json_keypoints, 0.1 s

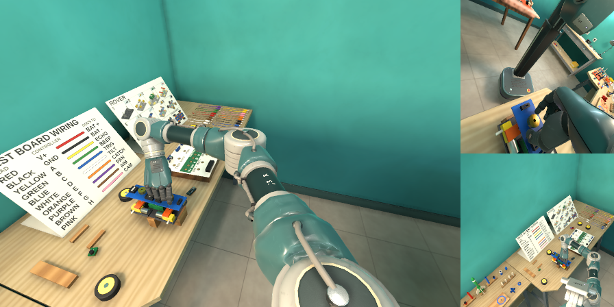R 530 -310 878, 0 0 -100, -81 59 0, 19, tips 15 23 125, 15 71 126, 6 44 74, -10 40 66, -22 39 59. Base. Head -53 37. Camera 106 -74 1382, 48 -64 -60, -80 -60 0
{"arm": {"points": [530.1, -310.0, 998.1, 545.6, -321.7, 878.1, 513.9, -298.6, 878.1], "thumb": [15.0, 22.9, 124.5], "index": [14.9, 70.6, 125.7], "middle": [6.4, 43.6, 74.2], "ring": [-9.8, 39.8, 66.2], "little": [-21.5, 39.5, 59.3]}, "base": [0.0, 0.0, 0.000], "head": [-0.931, 0.638]}

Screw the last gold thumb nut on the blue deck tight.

{"arm": {"points": [530.0, -310.1, 998.3, 542.9, -319.9, 878.3, 516.5, -300.7, 878.3], "thumb": [15.0, 27.9, 124.5], "index": [14.9, 65.1, 125.7], "middle": [6.4, 43.4, 74.3], "ring": [-9.8, 40.0, 65.5], "little": [-21.1, 39.5, 59.1]}, "base": [0.1, 0.1, 0.000], "head": [-0.928, 0.639]}
